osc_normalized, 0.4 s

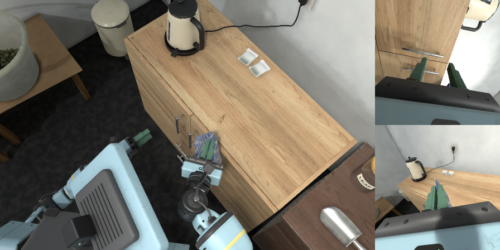R 481 -327 805, 95 -14 -26, -15 -99 1, 4. L 635 -60 428, 71 -71 4, -3 3 100, 50. Camera 121 -319 1767, 39 7 -92, 12 -99 -2

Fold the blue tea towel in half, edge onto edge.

[-0.087, -0.240, 0.011, -0.003, -0.011, -0.102, 0.90, 0.000, 0.000, 0.000, 0.000, 0.000, 0.000, 0.09]
